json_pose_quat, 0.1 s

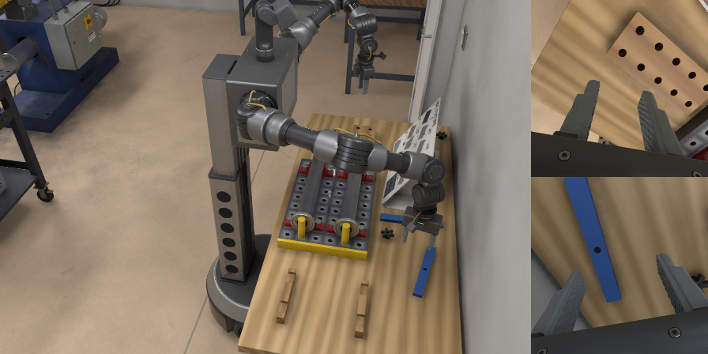R 637 -390 992, 0 0 -100, -98 20 0, 71. L 378 382 1083, 0 0 -100, 42 -91 0, 39. Base. Camera 483 -1620 2238, -20 74 -64, 97 24 -3
{"right": {"position": [0.637, -0.390, 0.992], "rotation": [0.001, 0.632, -0.775, 0.001], "gripper": 0.071}, "left": {"position": [0.378, 0.382, 1.083], "rotation": [0.001, 0.976, 0.217, 0.000], "gripper": 0.039}, "base": [0.000, 0.000, 0.000]}

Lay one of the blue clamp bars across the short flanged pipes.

{"right": {"position": [0.635, -0.389, 0.993], "rotation": [0.000, 0.632, -0.775, 0.002]}, "left": {"position": [0.376, 0.383, 1.083]}, "base": [0.031, 0.000, 0.004]}
